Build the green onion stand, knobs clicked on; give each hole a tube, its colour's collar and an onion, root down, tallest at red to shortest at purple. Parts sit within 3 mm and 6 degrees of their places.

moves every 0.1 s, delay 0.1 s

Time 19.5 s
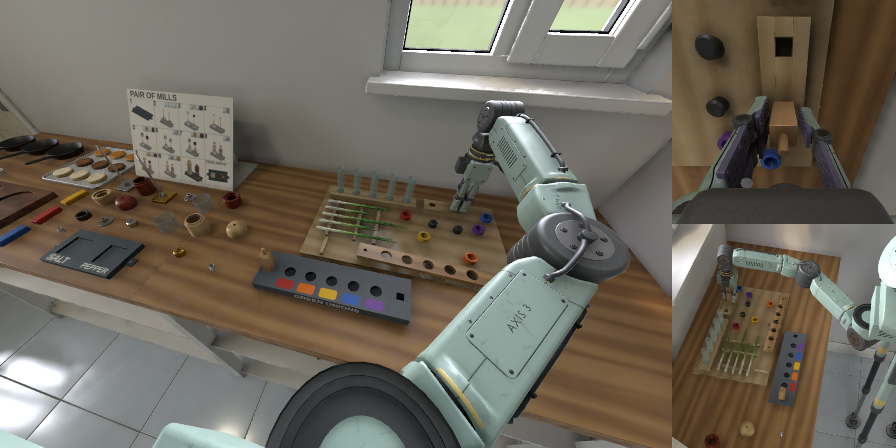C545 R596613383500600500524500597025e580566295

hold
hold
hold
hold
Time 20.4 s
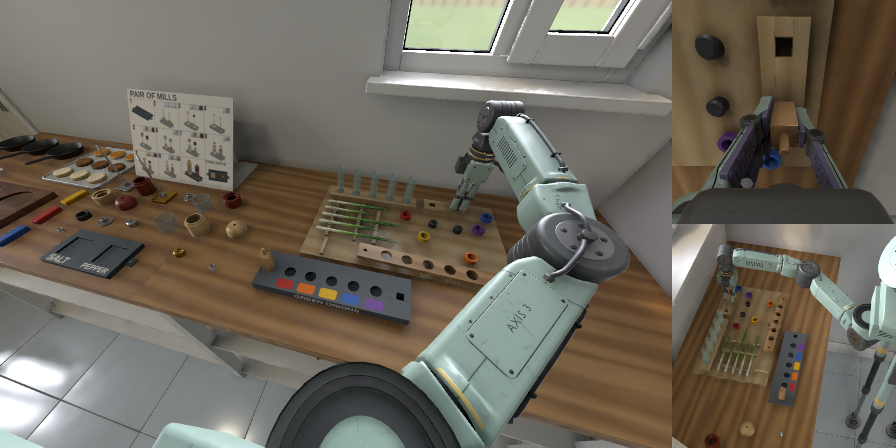C545 R596611383500600500524500597023e579565295

R486470483
R473483466e522491462
R467494456e525495454
R465498454e521498455
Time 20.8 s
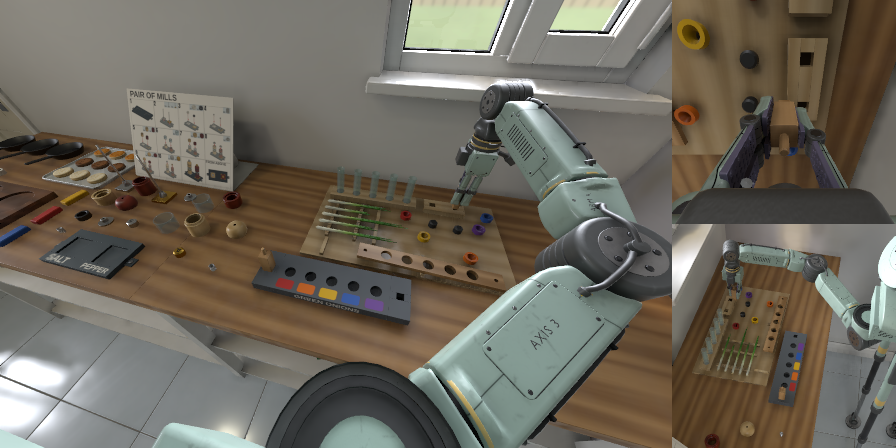C545 R586602371501600501524499597023e586561282

R465501455e517502460
R464502454e514501462
R465501455e509491463
R465502455e505483463
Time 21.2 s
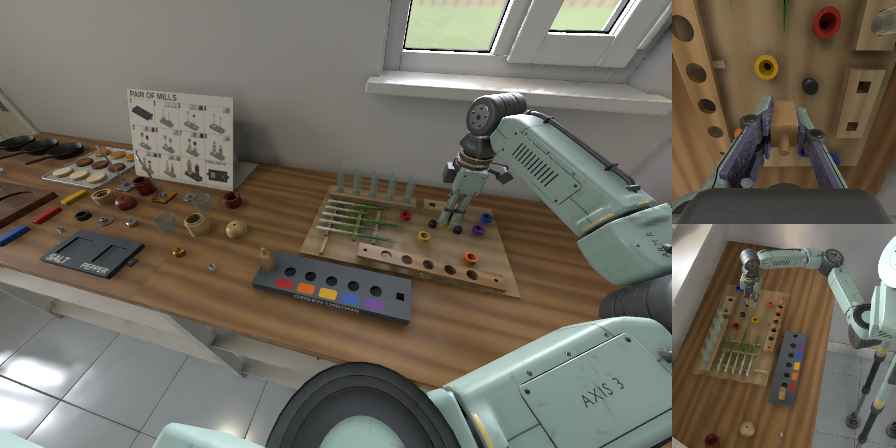C545 R572602352501600501524499597023e592559265

R465503455e504487465
R465503455e504495468
R465503455e503499471
R465503455e502499473
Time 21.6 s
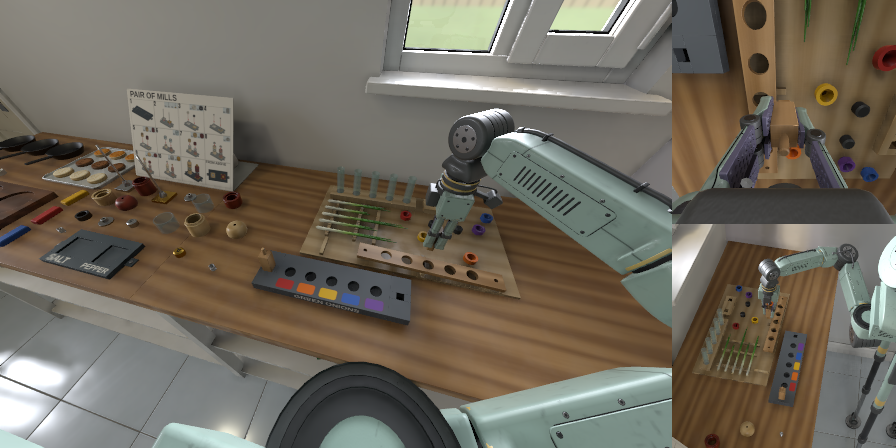C545 R557603333501600501524499597023e593556251

R464504454e501499474
R465506456e500499476
R467510458e499500479
R472512464
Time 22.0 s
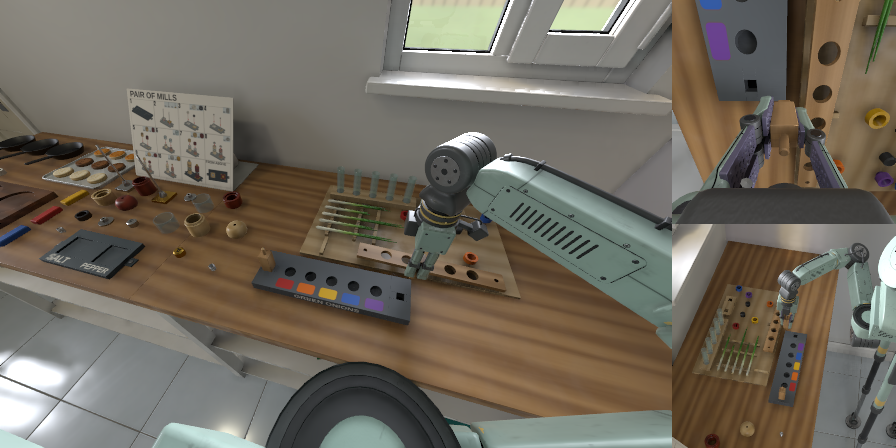C545 R543606314501600501524499597023e594555241

R482509478
hold
hold
R500500500
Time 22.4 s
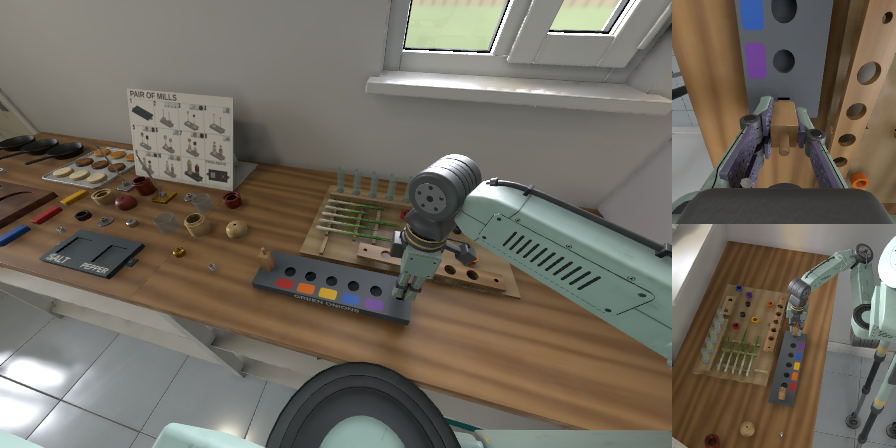C545 R538608309500600500524500597023e594556238

hold
R500501499
R499503500
R499506500
R500507500
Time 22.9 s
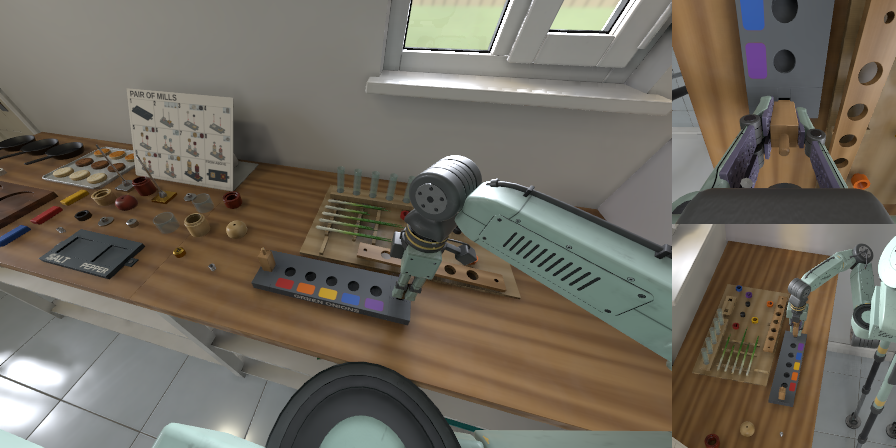C545 R538609309500600500524500597023e594556239

hold
hold
hold
R502502500
hold
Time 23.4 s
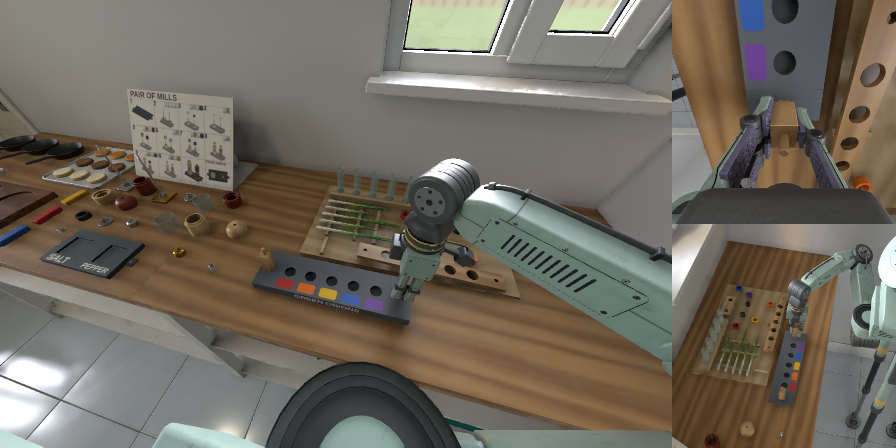C545 R538610309500600500524500597023e594557238

hold
hold
hold
R500503500
R500506500
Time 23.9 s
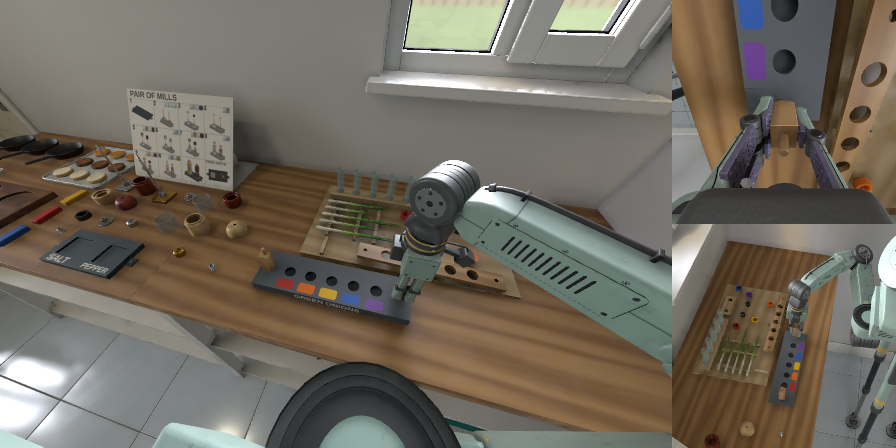C545 R538610309500600500524500597023e594557238

R500509500
R500508500
R500505500
hold
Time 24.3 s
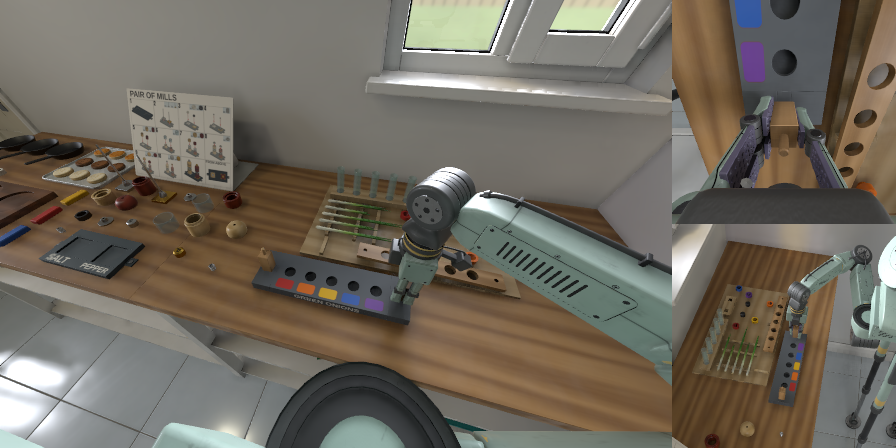C545 R538614309500600500524500597023e595559239

hold
R500501500500500500510
R500501500500500500509
hold
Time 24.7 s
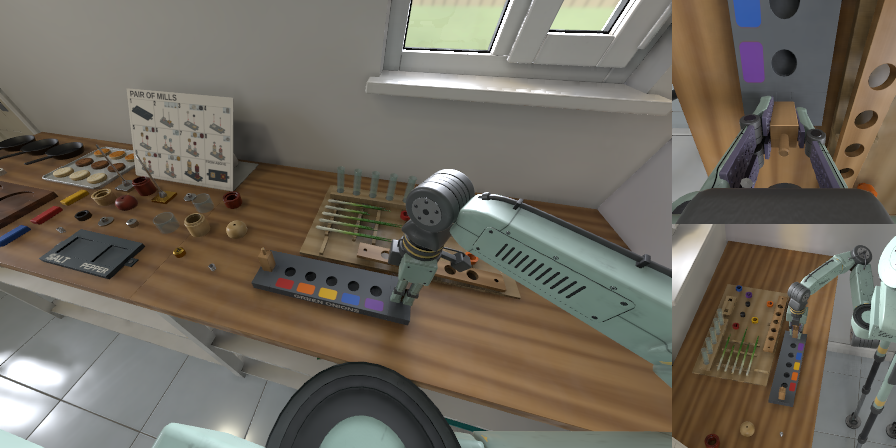C545 R538614309500600500524500597027e595559239

hold
R500497500
R500484500e497490499
R500470500500500500530e495483498
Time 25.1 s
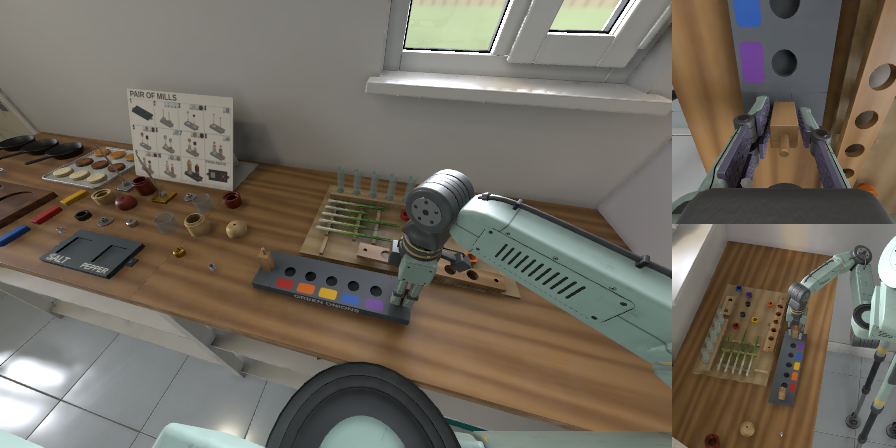C545 R538613309500600500524500597032e594557238

R500464500
R501464501
R509470508
R518479516500500501500e499495504
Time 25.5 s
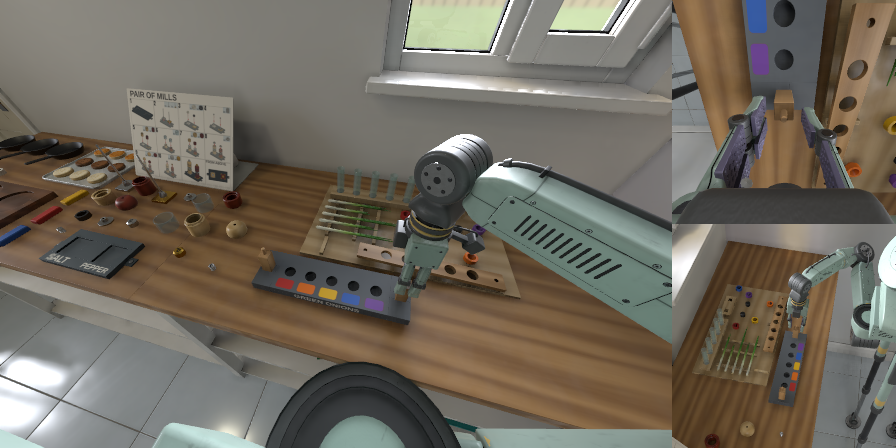C545 R539598309500600500524500597048e592552239

R525494523500500502500e502504505
R530507527501500502500e504511507
R532514528501500502500e505515509
R531515527501500502500e504514510
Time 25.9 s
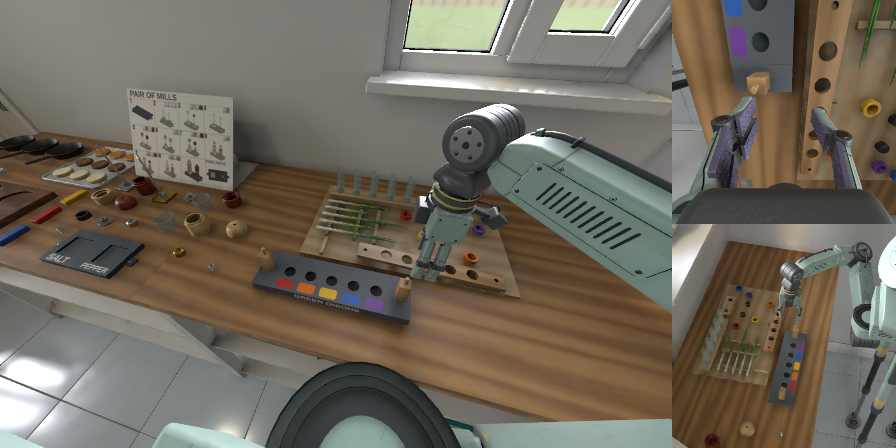C545 R550597319497600500524500597062e594555242

R528520524
R523524520501500501500
R513517512
R504506504
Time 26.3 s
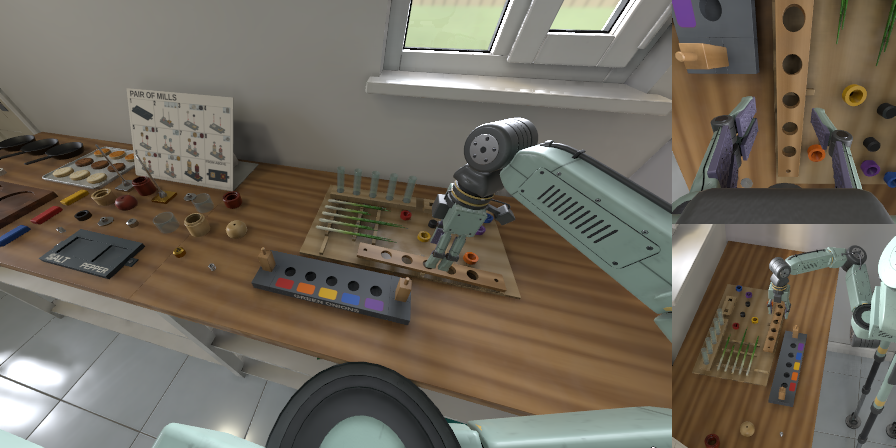C545 R560604328494600501524501597062e595560245

hold
hold
R501516500
R502530500500501500500e503513496
